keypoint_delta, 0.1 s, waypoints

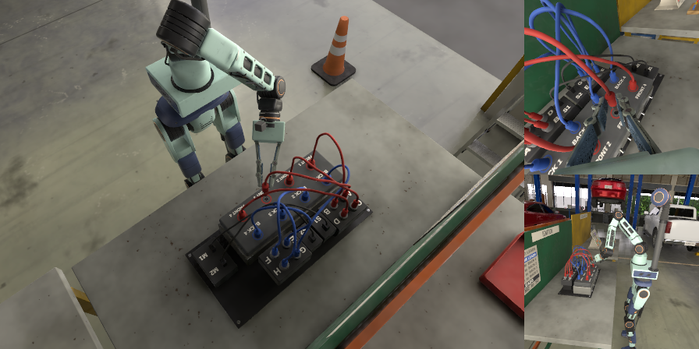R 2 940 517, -6 62 -78, -100 0 8, 20. Base. Camera 1161, -1 87 50, 100 1 0

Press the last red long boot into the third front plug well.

R503516501489501500510501498 B500500500
